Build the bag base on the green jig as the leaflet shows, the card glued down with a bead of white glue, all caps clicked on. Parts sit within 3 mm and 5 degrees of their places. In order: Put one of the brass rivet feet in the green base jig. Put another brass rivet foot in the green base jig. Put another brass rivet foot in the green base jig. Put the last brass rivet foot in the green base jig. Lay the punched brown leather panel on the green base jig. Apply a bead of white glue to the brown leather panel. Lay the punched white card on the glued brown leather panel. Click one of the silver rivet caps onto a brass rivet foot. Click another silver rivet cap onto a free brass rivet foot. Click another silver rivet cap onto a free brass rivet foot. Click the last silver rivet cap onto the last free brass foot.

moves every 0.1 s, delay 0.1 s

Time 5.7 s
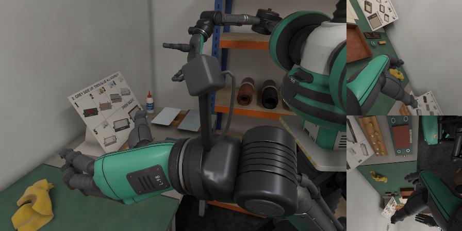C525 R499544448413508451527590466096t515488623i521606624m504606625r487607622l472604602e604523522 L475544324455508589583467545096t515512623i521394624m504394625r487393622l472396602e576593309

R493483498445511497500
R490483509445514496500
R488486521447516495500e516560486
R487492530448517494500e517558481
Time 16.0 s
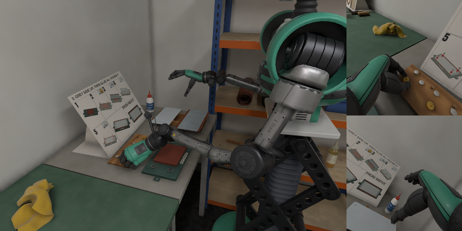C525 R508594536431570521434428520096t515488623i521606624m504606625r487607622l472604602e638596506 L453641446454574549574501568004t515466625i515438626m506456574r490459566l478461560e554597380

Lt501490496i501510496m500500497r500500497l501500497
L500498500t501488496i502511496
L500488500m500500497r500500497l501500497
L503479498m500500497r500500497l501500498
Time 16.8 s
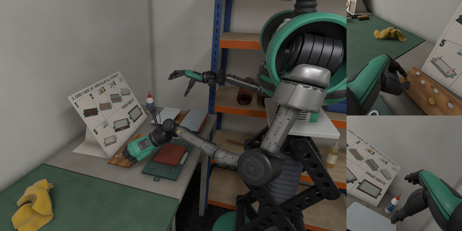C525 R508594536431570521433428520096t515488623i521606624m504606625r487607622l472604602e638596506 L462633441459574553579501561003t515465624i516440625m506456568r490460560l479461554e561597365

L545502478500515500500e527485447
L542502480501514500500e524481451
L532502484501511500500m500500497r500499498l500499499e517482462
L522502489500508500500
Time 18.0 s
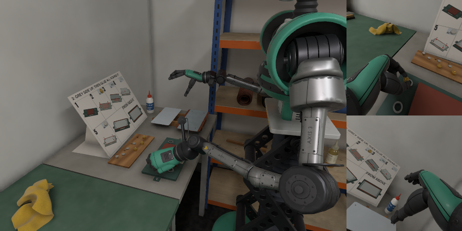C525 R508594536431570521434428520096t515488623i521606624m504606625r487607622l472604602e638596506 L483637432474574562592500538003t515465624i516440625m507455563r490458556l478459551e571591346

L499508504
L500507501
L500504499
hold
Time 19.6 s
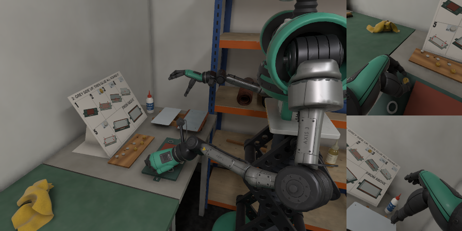C525 R508594536431570521434428520096t515488623i521606624m504606625r487607622l472604602e638596506 L482636434474574562592501539012t515472624i516434625m507455564r490458557l478459552e571592348

L487485532496500498500m500502505r500502507e476509526
L483493541495500497500m500502504e473512539
L482500544494500497500m500501503r500501505l500500502e474510546
L482502545494500497500m500500502r500500502l500500502e474507548
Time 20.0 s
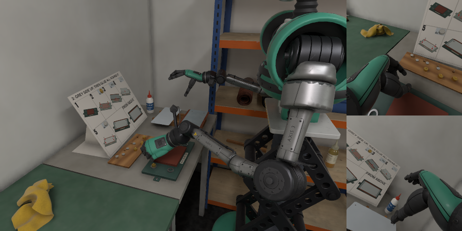C525 R508594536431570521434428520096t515488623i521606624m504606625r487607622l472604602e638596506 L477633448476578557592500539013t515473624i516433625m507458570r490460563l479461556e563595358

L483502544494499497500m500500502r500500502e475503548
L485503542495500497500m500499502l500500502
L486502539496500498500e476493539
L488502530496500499500e476490527
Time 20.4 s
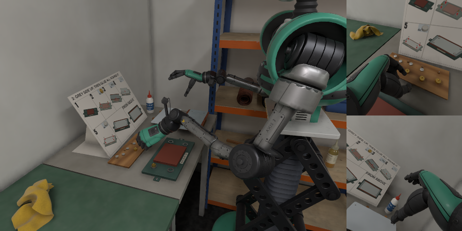C525 R508594536431570521434428520096t515488623i521606624m504606625r487607622l472604602e638596506 L470635468479584550592500539013t515473624i516433625m507457573r490460566l478461559e550596382

L492500519497500499500m499499501e483491518
L496500509e493496510
Le498499503
Li499500500
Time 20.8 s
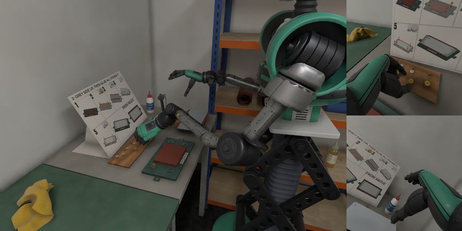C525 R508594536431570521434428520096t515488623i521606624m504606625r487607622l472604602e638596506 L468635473480586547592500539013t515473624i516433625m506457574r490460566l478461559e546593388

hold
L500501500
L498507502
L495512505
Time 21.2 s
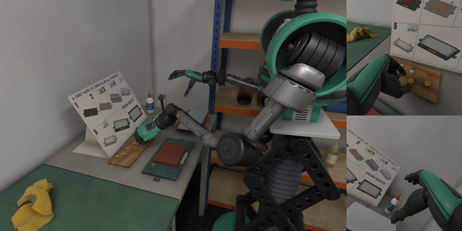C525 R508594536431570521434428520096t515488623i521606624m504606625r487607622l472604602e638596506 L468636473480586547592500539014t515473624i515433625m506457574r490460566l478461559e546594387

L495514507
L496513507
L498508504
hold
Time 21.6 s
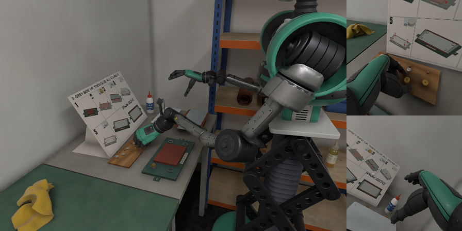C525 R508594536431570521434428520096t515488623i521606624m504606625r487607622l472604602e638596506 L466642476480586547592500539013t515473624i515433625m506457574r490460566l478461559e545593391

hold
Lt499500500
hold
hold
L500501499
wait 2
Lt498501500
hold
Lt498496500i500504500
Lt499496500
Li500505500
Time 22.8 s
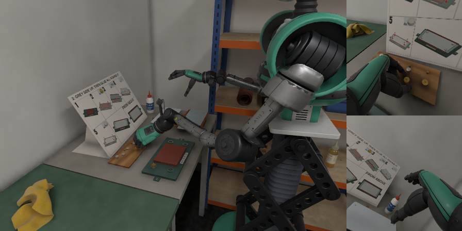C525 R508594536431570521434428520096t515488623i521606624m504606625r487607622l472604602e638596506 L466642476480586548592500539012t516473624i515434625m506457574r490460566l478461559e545593392

Lt499495500i500505500
L500501500i501505500
Lt499495500i501505500
Lt498494500
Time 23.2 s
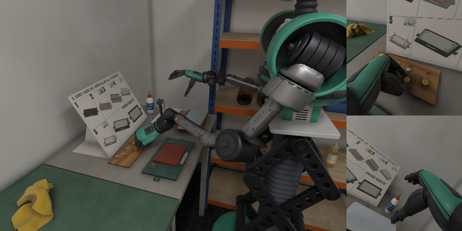C525 R508594536431570521434428520096t515488623i521606624m504606625r487607622l472604602e638596506 L466642476480586548592500539006t516469625i516440626m506456574r490460566l478461559e546593392

Lt499495499i500504499
Lt500491497i501508497m500500498r500500498l501500499
Lt500488495i502512495m501500497r500500497l501499497
L499495500i502511496
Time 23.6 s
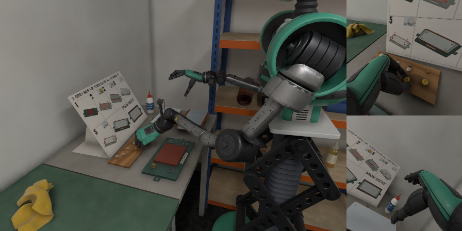C525 R508594536431569521434428520096t515488623i521606624m504606625r487607622l472604602e638596506 L466642476480586548592500539004t517468625i516441625m506456573r490460565l479461559e546593392

L500485500t500487496i502511496m500500497r500500497l501499497
L509478500500501500500t500489497i501510497m500500497r500500497
L525481499500503500500t501493499i500506499m500500497l500500498e508505484
L539489499500506500500m500500497r500500497l500500498e514508478
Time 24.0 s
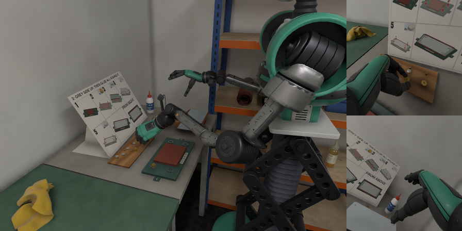C525 R508594536431570521433428520096t515488623i521606624m504606625r487607622l472604602e638596506 L469636476481586548593500538004t515467624i516441625m506456569r490460561l479460555e546593390

L546497498500507500500i501508498m500500497r500499498e519509477
L548502499500507500500t502491498i502509497m500500497r500499498l500499498e521508478
L547503499500507500500t502490497i502510496m500500497r500499498
L540503499500507500500t502488496i502511496r500499498
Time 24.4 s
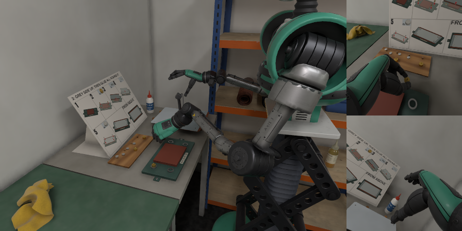C525 R508593536431570521434428520096t515488623i521606624m504606625r487607622l472604602e638596506 L491634475486586550596500527004t516467625i516441626m507456565r490459558l478459552e555597379

L529502500500505500500t501487496i501512496m500499498r500499498l500499499
L517501500500503500500l500499499
L508501500t501492498i501509498r500499499
Lt501495498i501506498
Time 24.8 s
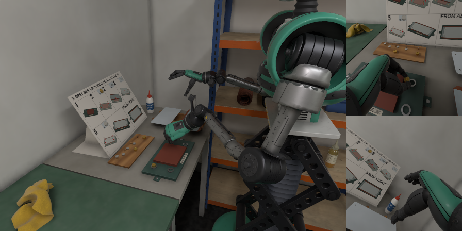C525 R508594536431570521434428520096t515488623i521606624m504606625r487607622l472604602e638596506 L499635474488586550597500523004t516467624i516441626m507455563r490458557l478458551e559598375

Lt501495499m500501502r500500501l501501501
Lr500500502l501501502
L499502503500500501500m500501503
L499507509500500503500
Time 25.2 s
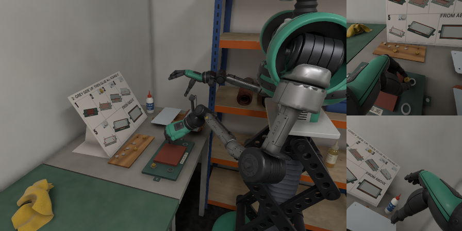C525 R508594536431570521434428520096t515488623i521606624m504606625r487607622l472604602e638596506 L499635475488586550597501522005t516468625i516441625m507456565r490458558l479459553e559599376

L499509511500500504500
L499509507500500503500
L500508503
L500507501
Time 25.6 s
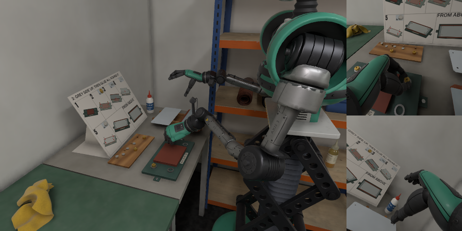C525 R508594536431570521434428520096t515488623i521606624m504606625r487607622l472604602e638596506 L499639478484585550597505522005t516468625i516441625m507456567r490458559l479459553e560599379

L500505500
hold
Lt501493498r500500501
Lt501492498i501508498
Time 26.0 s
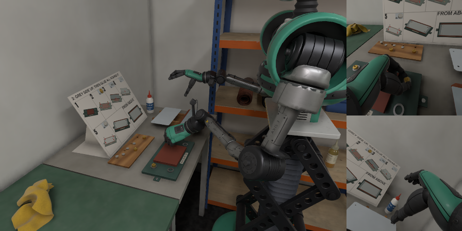C525 R508594536431570521434428520096t515488623i521606624m504606625r487607622l472604602e638596506 L499640478484585550597505522004t516467625i516441626m507456567r490458559l479459553e560599379

Lt501491497i501509497m500499499r500500499
Lt500496499i500505499m500500499r500500499
L500502500t500501500i500500499m500501500
Li500499500m500501501
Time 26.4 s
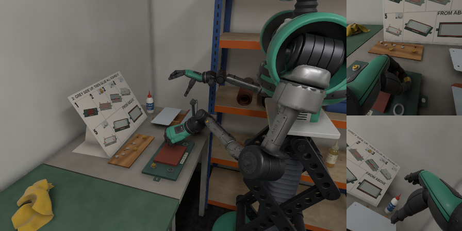C525 R508594536431570521434428520096t515488623i521606624m504606625r487607622l472604602e638596506 L499640478484585550597505522004t517467625i515440626m507456566r490458558l479459553e560599379

L500501500t500502500i500498500
L500500500t499503500i500498500
Lt499504500i500498499
L499494500t498507500i499495499m500500502r500500502l500500502e496499499
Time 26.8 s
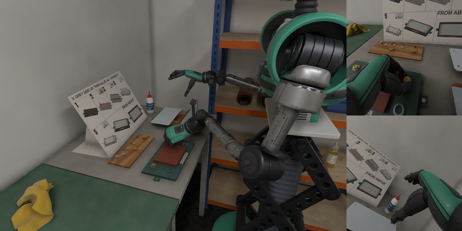C525 R508594536431570521434428520096t515488623i521606624m504606625r487607622l472604602e638596506 L499641478484585550597505522007t517469624i516438625m507457567r490458558l479459553e560599379

L499485500t498507500r500500503l500500503e494498498
L490480502500498500500t498503500m500500502r500500504
L475483506500496499500t499500500i500499501m500500502r499500503
L463491509500494498500l500500502
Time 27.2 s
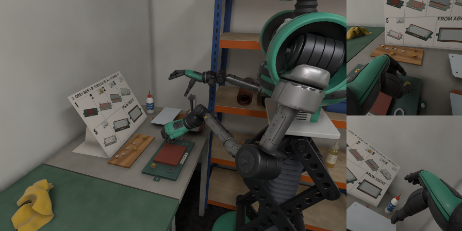C525 R508593536431569521434428520096t515488623i521606624m504606625r487607622l472604602e638596506 L494634479483585550597504525015t515475624i515433625m507457569r490458562l479459556e556598381

L457499510500493498500t500499500m499500502r500500502
L457504510500493498500t500499500m499500502e479490528
L459504510501493498500m500500502l500501501e479488527
L466503508501494499500m500500502r500501501
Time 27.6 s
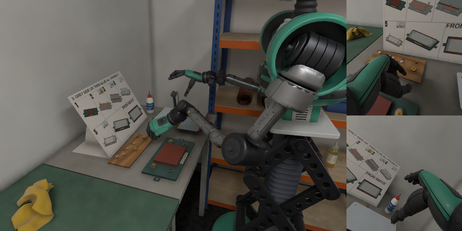C525 R508594536431570521433428520096t515488623i521606624m504606625r487607622l472604602e638596506 L476635484481586548594501535014t515473624i515433626m506457571r490458564l478459558e548594394

L476502505500496499500m500500502
L486501503500497499500m500500502r500501501l500501501
L494500501m500499502r500501501
Ll501500501
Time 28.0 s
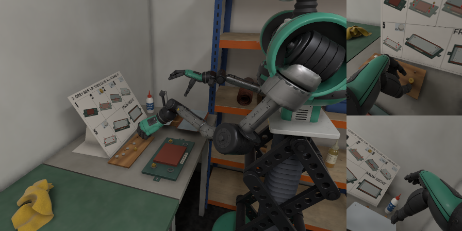C525 R508594536431570521434428520096t515488623i521606624m504606625r487607622l472604602e638596506 L469636486480586548592499539014t515473624i515433626m506457573r490459565l478461559e545592399

Ll501500501
hold
L499503501
L496509504
L495513507
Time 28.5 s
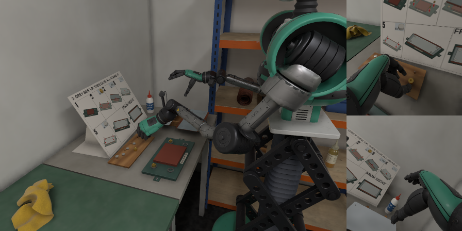C525 R508594536431570521434428520096t515488623i521606624m504606625r487607622l472604602e638596506 L468638486480586547592499539014t515473624i515433626m506456574r490460566l479461560e545591400

L496513508
L498510506
L499504502500500501500
hold
